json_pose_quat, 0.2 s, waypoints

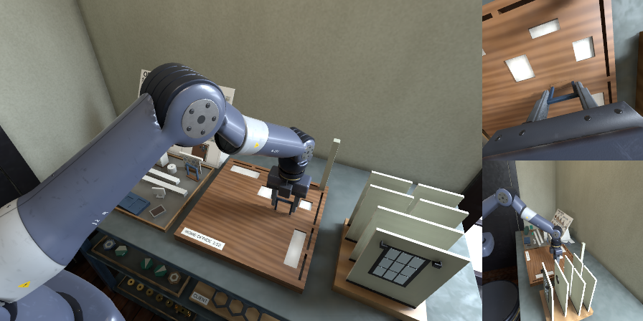R 587 -302 67, 0 1 -100, -3 -100 -1, 51. Base. Camera 76 -362 660, 71 28 -65, 37 -93 1
{"arm": {"position": [0.587, -0.302, 0.067], "rotation": [0.005, -1.000, 0.014, 0.000], "gripper": 0.051}, "base": [0.000, 0.000, 0.000]}

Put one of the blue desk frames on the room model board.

{"arm": {"position": [0.586, -0.303, 0.066], "rotation": [0.001, -1.000, 0.014, -0.001], "gripper": 0.068}}
